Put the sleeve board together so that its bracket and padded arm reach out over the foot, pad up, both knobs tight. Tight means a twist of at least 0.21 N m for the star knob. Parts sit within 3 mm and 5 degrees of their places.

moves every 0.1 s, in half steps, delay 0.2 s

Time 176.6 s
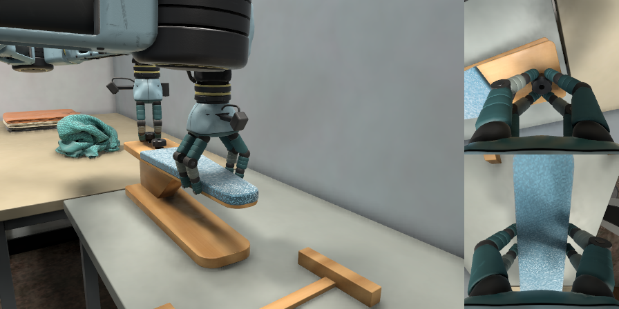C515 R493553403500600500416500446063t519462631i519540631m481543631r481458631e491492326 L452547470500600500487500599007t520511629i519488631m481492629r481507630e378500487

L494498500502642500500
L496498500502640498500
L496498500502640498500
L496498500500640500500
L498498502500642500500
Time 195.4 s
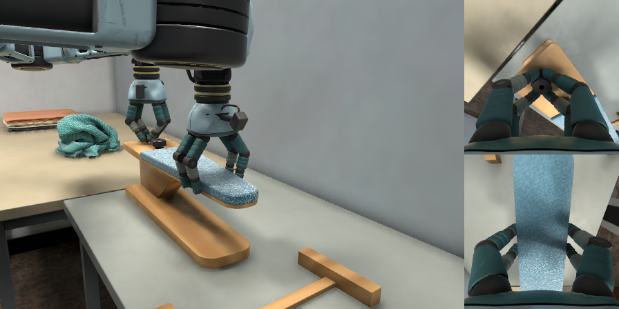C515 R493553403500600500416501446063t519462631i519540631m481543631r481458631e491492326 L452547470500600500596500472003t520509629i519490630m481491630r481510630e378499487

L498496498500632500500
L498496498500632500500
L498496498500630500500
L500496498500630500500
L500496498500630498500
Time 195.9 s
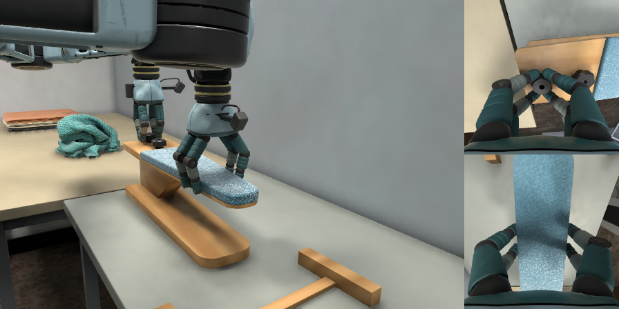C515 R493553403500600500416500446063t519462631i519540631m481543631r481458631e491492326 L452547470500600500533500405003t520509629i519490630m481491630r481510630e377498487

L500496498500632498500t498488495i501522488m501519490r501480490
L500498498500632498500i501522488m501519490r501480490
L498498498500630500500i501522488m501519490r501480490
L498498498500630500500i501522488m501519490r501479490
L498498498502630500500i501522488m501519490r501479489
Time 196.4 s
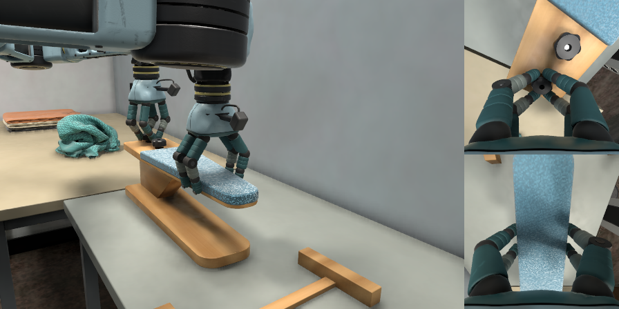C515 R493553403500600500416500446063t519462631i519540631m481543631r481458631e491492326 L452547470501600500442500419003t520509630i519490630m481491630r481510630e377498487

L500498498502624500500i501522488m501519490r501480490
L500498498500588500500i502522488m502519490r502480489
L500498498500548500500i502522488m502519490r502480489
Li502522488m502519490r502479489
Li502522488m502519490r502480489
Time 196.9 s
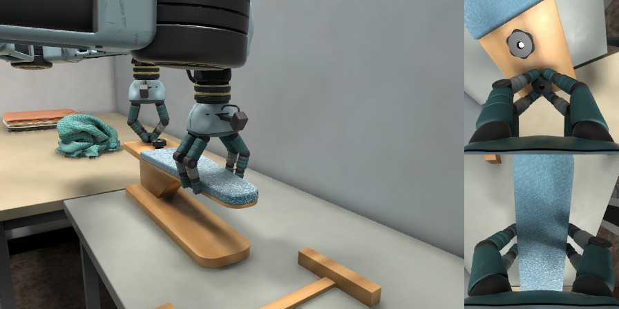C515 R493553403500600500416501446063t519462631i519540631m481543631r481458631e491492326 L452548470500600500400500494002t520509630i519490630m481491630r481510630e377498487

L498498498i502522488m502519490r502480489
Li502522488m502519490r502479489
Lt499494497i501512494m501510495r501489495
L498496498t500501500i500501500m500501500r500501500
Lt500502500i500498500m500498500r500502500
Lt500503500i500497500m500497500r500503500
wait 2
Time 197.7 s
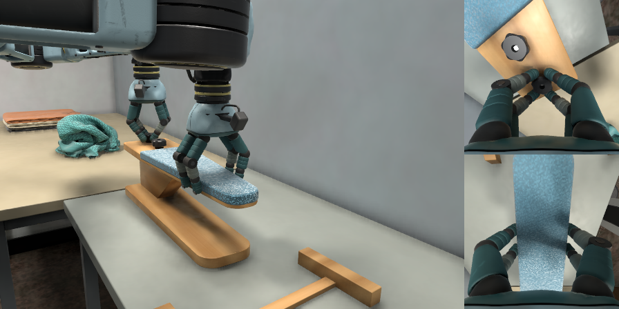C515 R493553403500600500416500446063t519462631i519540631m481543631r481458631e491492326 L452547470500600500400500501007t520511630i519488631m481489630r481512630e377498487

L498494498t499508500i500492500m500492500r500508500
L498490498t499509500i500491500m500490500r500509500
L498486498500492500500t499511501i500488500m500488501r500512500
L498482498500476500500t499506501i500494501m500493501r500506501
L498484498500448500500t499502501m500497501
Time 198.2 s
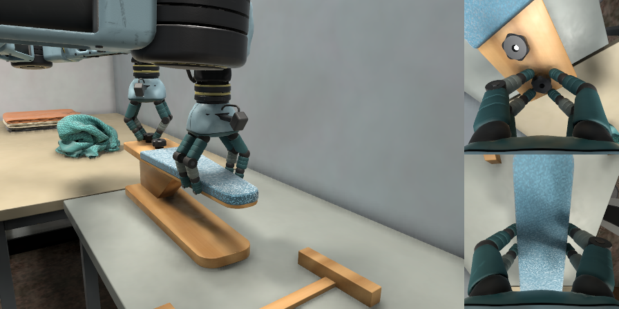C515 R493553403500600500416501446063t519462631i519540631m481543631r481458631e491492326 L452546470500600500400500501024t519520630i519480631m481481630r481520630e377498487

L498490498500414500500
L500496498500386500500i500501500r500499500
L500498498500370500500
L498498498500366500500
L498498498500364500500
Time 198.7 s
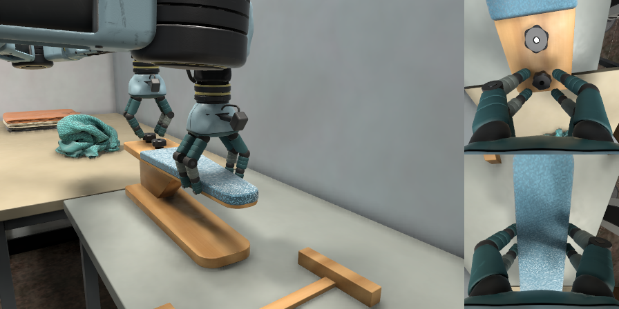C515 R493553403500600500416501446063t519462631i519540631m481543631r481458631e491492326 L452544470500600500413500451032t518523631i519476631m481476631r481524631e378498487

L496498498500364500500
L498498498500364500500
L498500498500364500500
L498500498500364500500
L498498498500364500500
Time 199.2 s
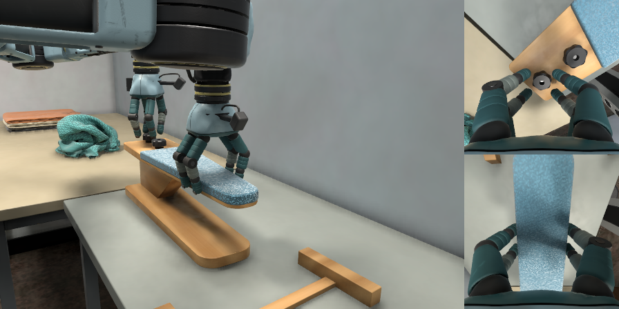C515 R493553403500600500416501446063t519462631i519540631m481543631r481458631e491492326 L452544470500600500494500400031t518523631i519476631m481476631r481524631e378498487

L498498498500364500500
L498498498500364500500
L498498498500364500500
L498498498500366500500
L498500498500366500500
